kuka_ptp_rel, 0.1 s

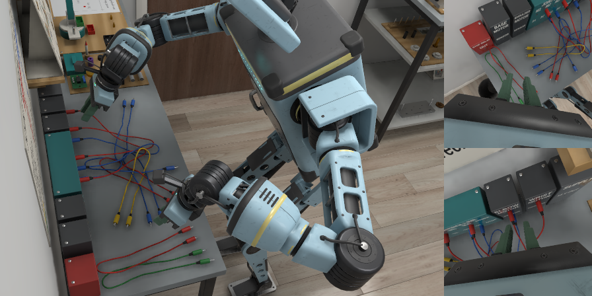R joints 86 32 -59 108 38 -97 65, 581 -161 123, 50 -5 -86, -11 -99 0, 23. L joints 100 75 -68 127 84 -67 10, 470 278 182, 36 -33 -87, -68 -74 0, 23. Torso joints 387. Base. Camera 668 898 1110, -32 -62 -72, -94 33 13

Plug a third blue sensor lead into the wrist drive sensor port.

R: PTP_REL {A1 -1.68, A2 0.37, A3 1.09, A4 2.39, A5 -1.77, A6 -6.19, A7 8.52}
